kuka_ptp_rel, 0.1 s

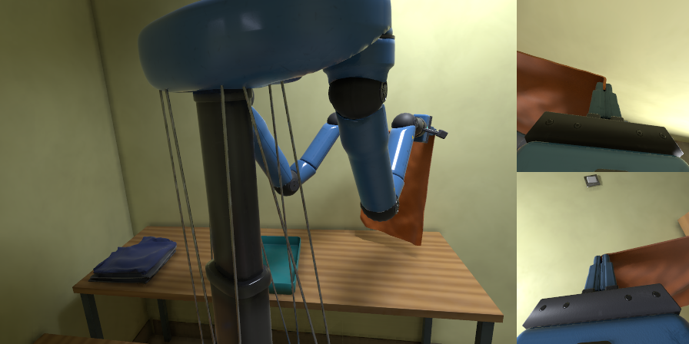R joints -14 25 108 -14 -58 -78, 727 -107 543, 97 2 -24, -24 2 -97, 3. L joints -8 23 110 -10 -58 -81, 725 156 543, 97 1 -24, 24 2 97, 3. Torso joints 839. Base. Camera -526 -614 746, 61 75 -25, 76 -64 -7

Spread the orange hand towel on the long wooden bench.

R: PTP_REL {A1 0.02, A2 -0.04, A3 0.13, A4 0.03, A5 -0.08, A6 -0.05}
R: GRIP(0.0)
L: PTP_REL {A1 -0.05, A2 -0.03, A3 0.11, A4 -0.05, A5 -0.07, A6 0.03}
L: GRIP(0.4)
